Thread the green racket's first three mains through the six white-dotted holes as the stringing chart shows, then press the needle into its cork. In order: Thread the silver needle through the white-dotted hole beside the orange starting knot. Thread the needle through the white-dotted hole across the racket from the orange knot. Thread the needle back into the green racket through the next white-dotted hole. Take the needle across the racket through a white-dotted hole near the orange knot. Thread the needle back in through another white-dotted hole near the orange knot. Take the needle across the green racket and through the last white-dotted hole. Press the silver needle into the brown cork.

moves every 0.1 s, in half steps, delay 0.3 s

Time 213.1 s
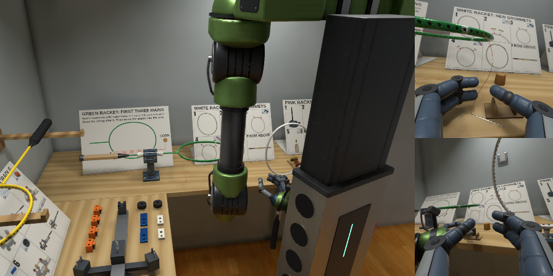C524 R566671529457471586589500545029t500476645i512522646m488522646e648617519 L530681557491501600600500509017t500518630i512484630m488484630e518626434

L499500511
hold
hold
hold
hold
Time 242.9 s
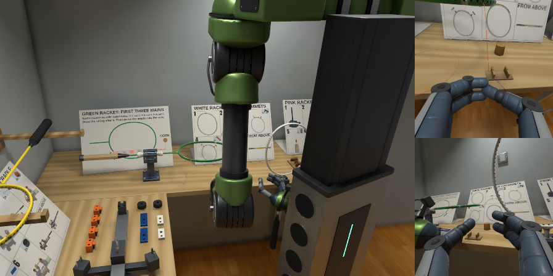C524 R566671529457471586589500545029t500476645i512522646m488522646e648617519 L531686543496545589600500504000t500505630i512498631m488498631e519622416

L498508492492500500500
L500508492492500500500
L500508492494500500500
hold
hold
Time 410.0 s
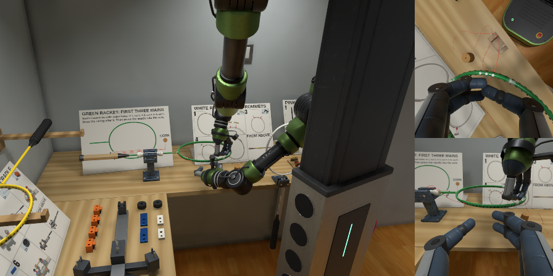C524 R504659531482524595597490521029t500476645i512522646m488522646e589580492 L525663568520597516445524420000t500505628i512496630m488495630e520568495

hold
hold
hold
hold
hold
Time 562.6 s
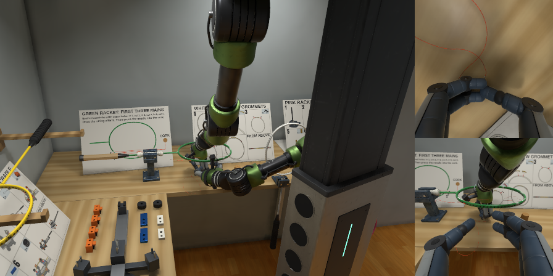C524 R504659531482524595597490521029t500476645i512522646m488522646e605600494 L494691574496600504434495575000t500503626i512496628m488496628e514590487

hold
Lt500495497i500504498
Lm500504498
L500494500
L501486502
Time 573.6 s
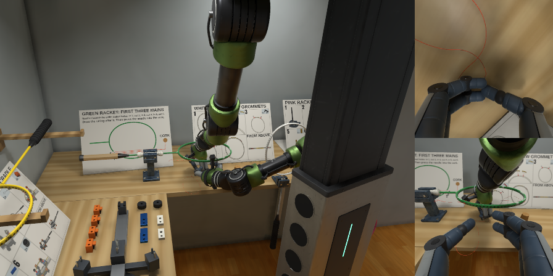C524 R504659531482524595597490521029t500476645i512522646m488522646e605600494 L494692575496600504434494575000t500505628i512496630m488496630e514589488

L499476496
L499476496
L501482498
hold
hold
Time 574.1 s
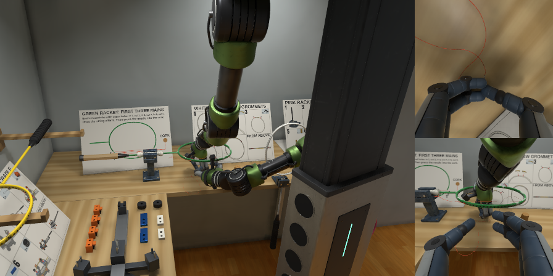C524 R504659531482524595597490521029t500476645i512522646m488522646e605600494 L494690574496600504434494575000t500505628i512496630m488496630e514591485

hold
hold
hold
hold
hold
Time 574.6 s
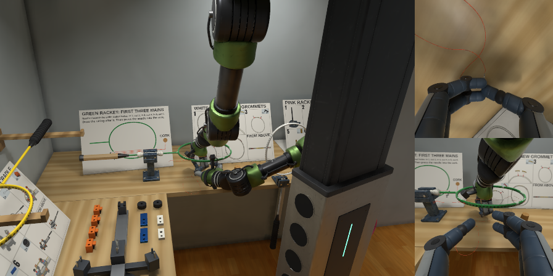C524 R504659531482524595597489521029t500476645i512522646m488522646e605600494 L494688574496600504434494575000t500505628i512496630m488496630e515592484

hold
hold
hold
hold
Lm500501500
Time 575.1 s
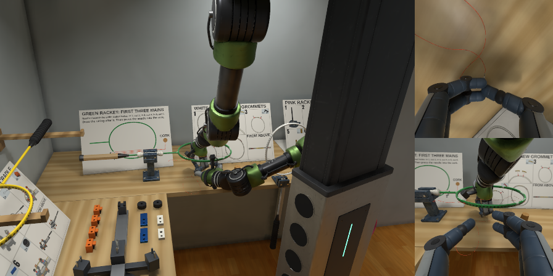C524 R504659531482524595597490521029t500476645i512522646m488522646e605600494 L494688574496600504434494575000t500505628i512496630m488496630e515592484

Lt500502500i500498500m500498500
Lt500505501i500495500m500495500
Lt500506502i500495501m500494501
Lt500504501m500496501
hold
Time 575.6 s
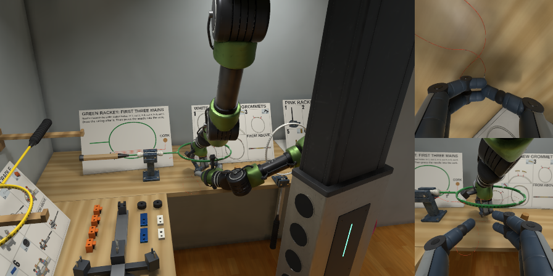C524 R504659531482524595597490521029t500476645i512522646m488522646e605600494 L494688574496600504434494575000t500505628i512496630m488496630e515592484

Lm500499500
hold
hold
hold
hold
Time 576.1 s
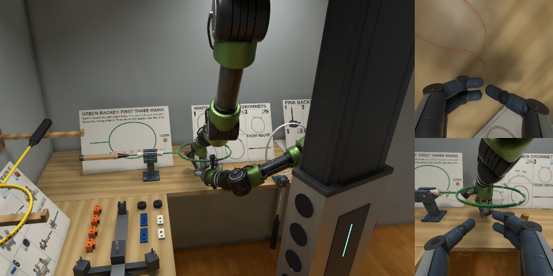C524 R504659531482524595597490521029t500476645i512522646m488522646e605600494 L494688574496600504434494575003t500511629i512491631m488491631e515592484

hold
hold
hold
hold
L499504498
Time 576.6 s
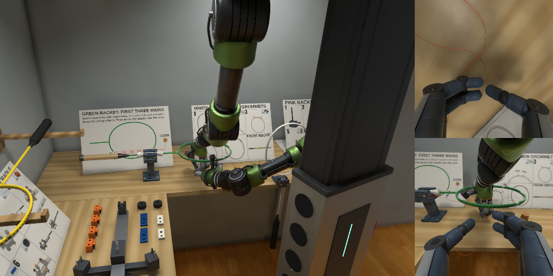C524 R504659531482524595597490521029t500476645i512522646m488522646e605600494 L494688574496600504434494575003t500511629i512491631m488490631e515592484

L500510500
L502514499499500498500
L502514499
L501512498
L501510498
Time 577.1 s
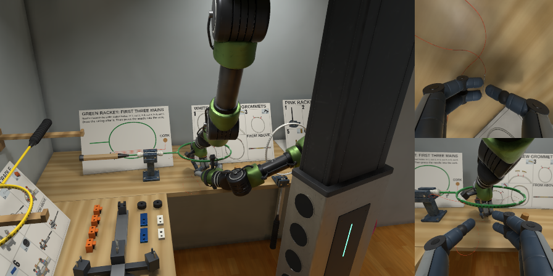C524 R504659531482524595597490521029t500476645i512522646m488522646e605600494 L494689574497600504434494575003t500511629i512491631m488490631e514591484

hold
hold
hold
hold
hold
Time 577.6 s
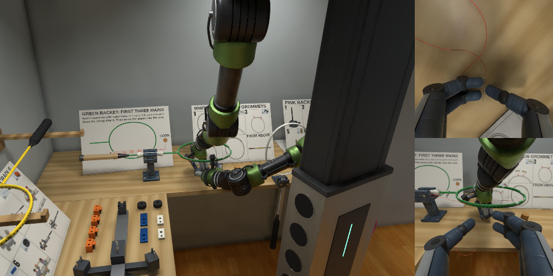C524 R504659531482524595597490521029t500476645i512522646m488522646e605600494 L494691574497600504434495575003t500511629i512491631m488490631e514590486

L502500499
L502502499
hold
L500502500
L499502498
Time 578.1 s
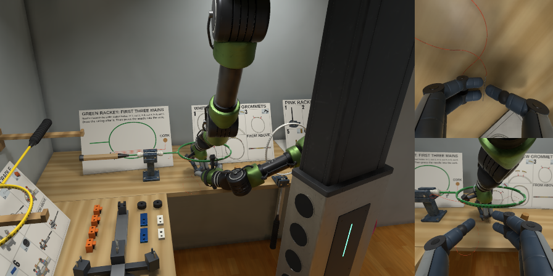C524 R504659531482524595597490521029t500476645i512522646m488522646e605600494 L494691574497600504434495575003t500511629i512491631m488490631e514590487

L499502498
L499504498
L501502498498500501500
Lt500501501i500499500
hold
hold
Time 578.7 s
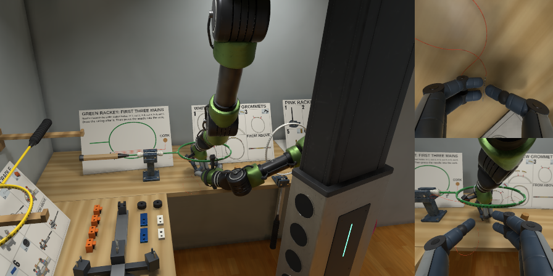C524 R504659531482524595597490521029t500476645i512522646m488522646e605600494 L494692574497600504434495575003t500511629i512491631m488490631e514590488

Lt500497501i500504500m500504500
Lt500496501m500505500
Li500505500m500505500
L501500496t500498499i500501499m500501499
Lt500495497i500504498m500504498
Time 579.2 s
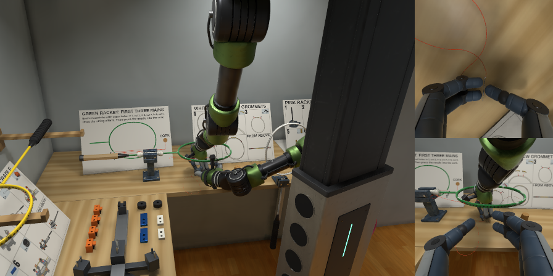C524 R504659531482524595597489521029t500476645i512522646m488522646e605600494 L494692574497600503434496575003t500510629i512490630m488490630e514589488

L501502496t500491494i500507496m500507496
Lt500491494i500508496m500508496
hold
hold
L501502498t500495497i500504498m500505498
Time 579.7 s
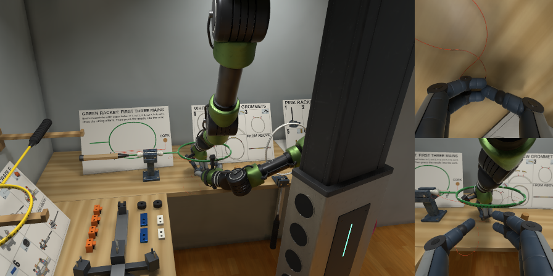C524 R504659531482524595597490521029t500476645i512522646m488522646e605600494 L494692574497600503434496575000t500504627i512496629m488496629e514589488

Lt500497499i500502499m500503499
Lt500499500i500501500m500501500
L501502498t500499500
hold
Lt500498499
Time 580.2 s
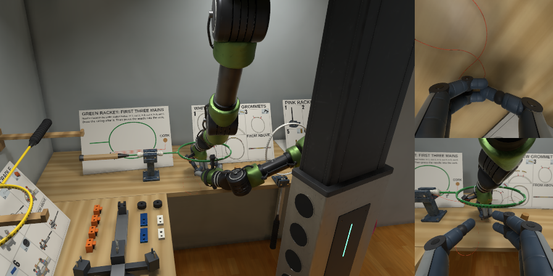C524 R504659531482524595597490521029t500476645i512522646m488522646e605600494 L494692574497600503434496575000t500503627i512497629m488497629e514589489

L501502498t500497499i500502499m500502499
Lt500496498i500503499m500503499
L501500498
hold
Lt500496498
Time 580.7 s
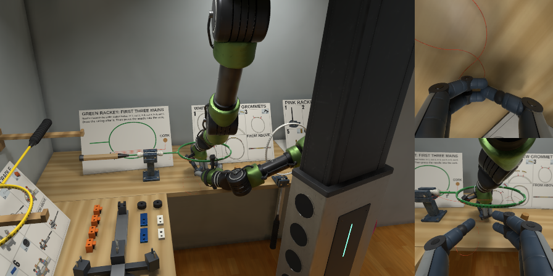C524 R504659531482524595597489521029t500476645i512522646m488522646e605600494 L494692574497600503434496575000t500504627i512497629m488497629e514589489

Li500504498m500504498
Lt500495497
hold
hold
Lt500495497
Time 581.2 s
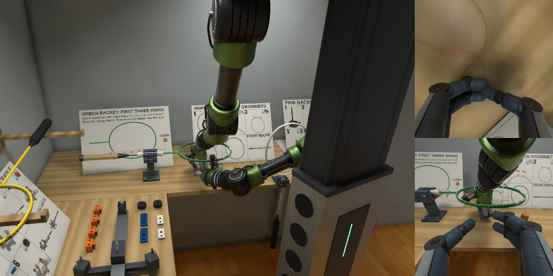C524 R504659531482524595597490521029t500476645i512522646m488522646e605600494 L494692574497600503434496575000t500503627i512497629m488497629e514589489

Li500505498m500505498
hold
Li500504498m500504498
Lt500492495i500506497m500506497
hold
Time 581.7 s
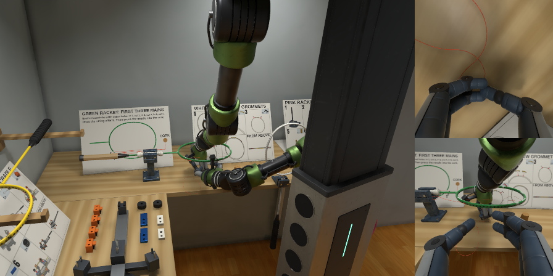C524 R504659531482524595597490521029t500476645i512522646m488522646e605600494 L494692574497600503434496575000t500503627i512497629m488497629e514589489

hold
hold
hold
hold
hold
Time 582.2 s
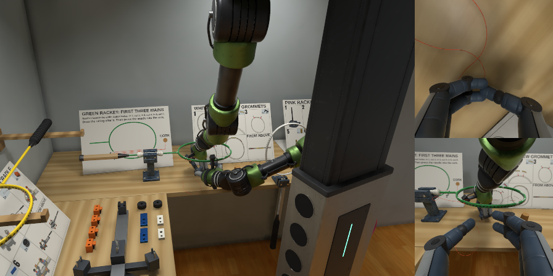C524 R504659531482524595597489521029t500476645i512522646m488522646e605600494 L494692574497600503434496575000t500503627i512497629m488497629e514589489

hold
hold
hold
hold
hold
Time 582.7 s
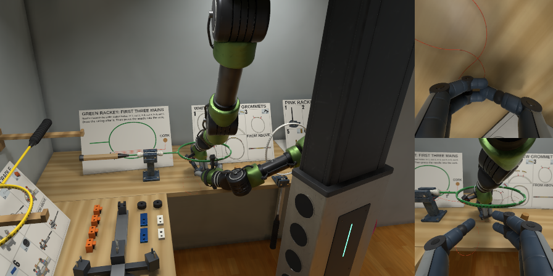C524 R504659531482524595597490521029t500476645i512522646m488522646e605600494 L494692574497600503434496575000t500503627i512497629m488497629e514589489

hold
hold
hold
hold
hold
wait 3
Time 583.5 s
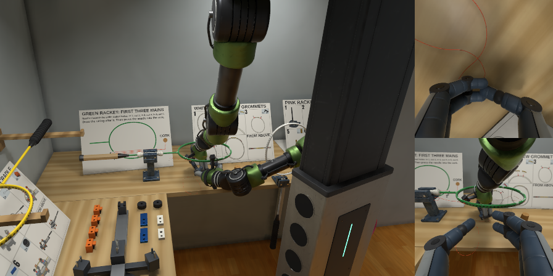C524 R504659531482524595597490521029t500476645i512522646m488522646e605600494 L494692574497600503434496575000t500503627i512497629m488497629e514589489

hold
hold
hold
L501498498
L501496498
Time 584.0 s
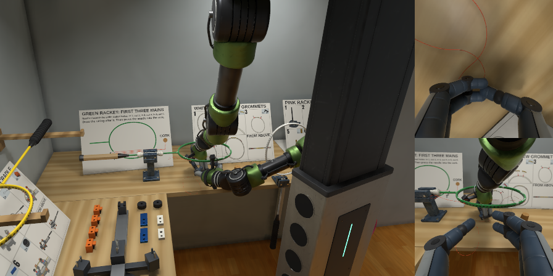C524 R504659531482524595597490521029t500476645i512522646m488522646e605600494 L494692574497600503434496575000t500503627i512497629m488497629e514589489

L501492498m500507496
L499490498i500507496
L499486498t500498499i500502499m500502499
L501484498t500499500
L501482498
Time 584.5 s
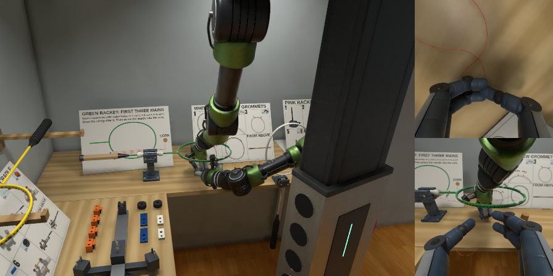C524 R504659531482524595597490521029t500476645i512522646m488522646e605600494 L494692574497600503434496575000t500502627i512497629m488498629e514589488

L501484498t500497499
L499488498
Lt500498499i500502499m500502499
hold
Lm500502499
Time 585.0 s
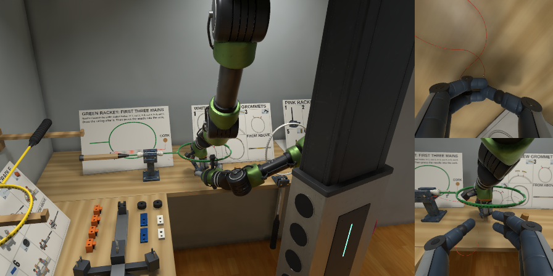C524 R504659531482524595597490521029t500476645i512522646m488522646e605600494 L494689574497600503434496575000t500504628i512497630m488497630e514591485

L502498499i500502499
hold
hold
hold
hold
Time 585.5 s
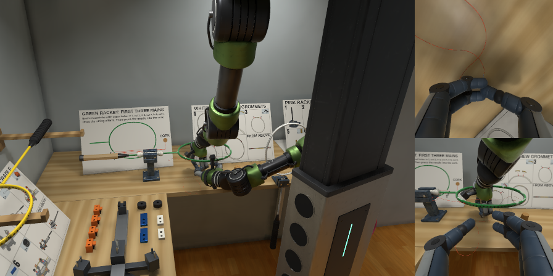C524 R504659531482524595597489521029t500476645i512522646m488522646e605600494 L494688574497600503434496575000t500504628i512497630m488497630e514591485

hold
hold
hold
hold
hold
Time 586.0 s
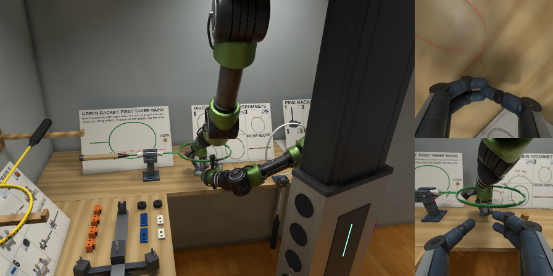C524 R504659531482524595597490521029t500476645i512522646m488522646e605600494 L494688574497600503434496575000t500504628i512497630m488497630e514591485

hold
hold
hold
hold
hold
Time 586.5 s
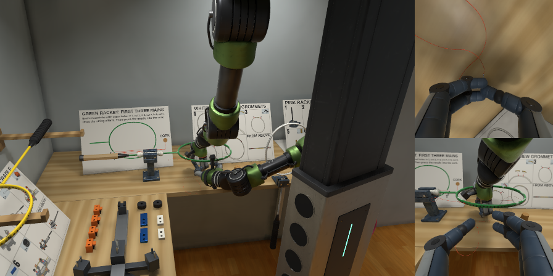C524 R504659531482524595597490521029t500476645i512522646m488522646e605600494 L494688574497600503434496575000t500504628i512497630m488497630e514591485

hold
hold
Lt500499499m500501499
Lt500502500i500499500m500499500
Lt500507501i500493500m500493500
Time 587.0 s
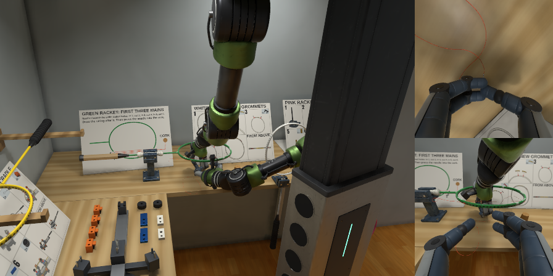C524 R504659531482524595597490521029t500476645i512522646m488522646e605600494 L494688574497600503434496575000t500504628i512497630m488497630e514591485

Lt500510501i500490500m500490500
Lt500509501i500491500
hold
hold
hold
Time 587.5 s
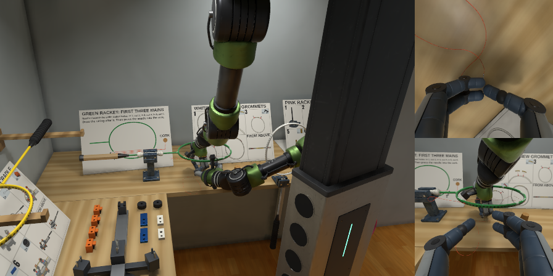C524 R504659531482524595597490521029t500476645i512522646m488522646e605600494 L494688574497600503434496575001t500510629i512492630m488491630e514591485

hold
hold
hold
hold
hold
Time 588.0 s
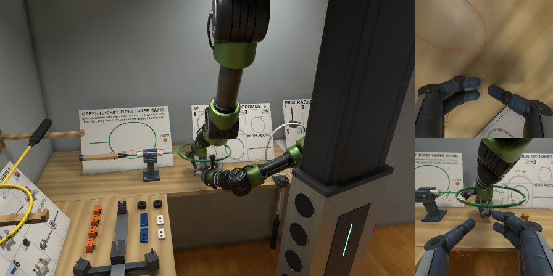C524 R504659531482524595597490521029t500476645i512522646m488522646e605600494 L494688574497600503434496575011t500515630i512486630m488487631e514591485

hold
hold
hold
hold
hold
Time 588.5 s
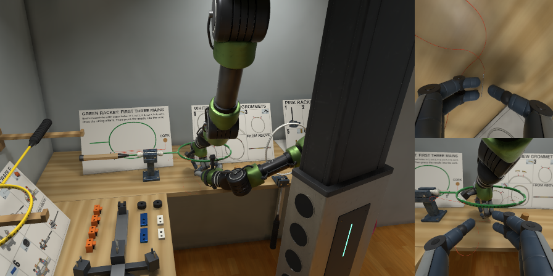C524 R504659531482524595597490521029t500476645i512522646m488522646e605600494 L494688574497600503434496575011t500515630i512486630m488486631e514591485

hold
hold
hold
hold
hold
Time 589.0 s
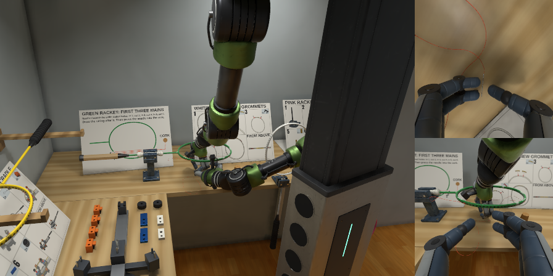C524 R504659531482524595597490521029t500476645i512522646m488522646e605600494 L494688574497600503434496575011t500515630i512486630m488486631e514591485

hold
hold
hold
hold
hold
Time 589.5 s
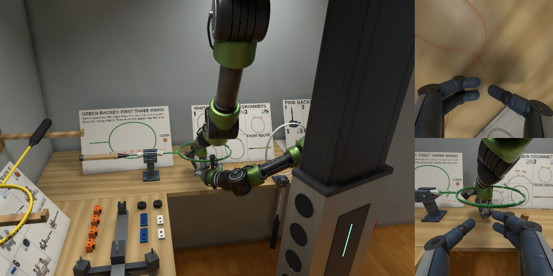C524 R504659531482524595597490521029t500476645i512522646m488522646e605600494 L494688574497600503434496575011t500515630i512486630m488486631e514591485

hold
hold
hold
hold
hold
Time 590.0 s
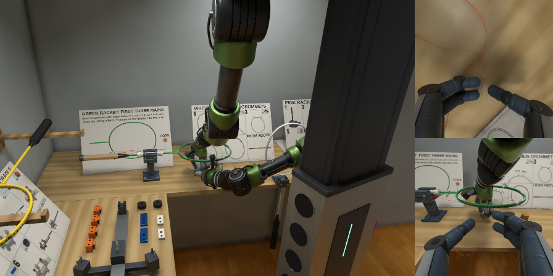C524 R504659531482524595597490521029t500476645i512522646m488522646e605600494 L494688574497600503434496575011t500515630i512486630m488486631e514591485

hold
hold
hold
hold
hold
